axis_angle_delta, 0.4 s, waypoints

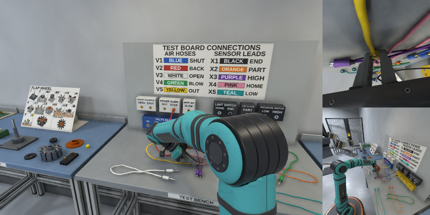R 626 128 18, 2 -77 -64, 100 3 0, 14. Base. Camera -167 163 563, 93 14 -33, 14 -99 -1

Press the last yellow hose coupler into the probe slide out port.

position: 0.6 7.6 8.4; rotation: -0.01 -0.01 1.00 26.2; gripper: 0.0
base: 0.0 0.0 0.0
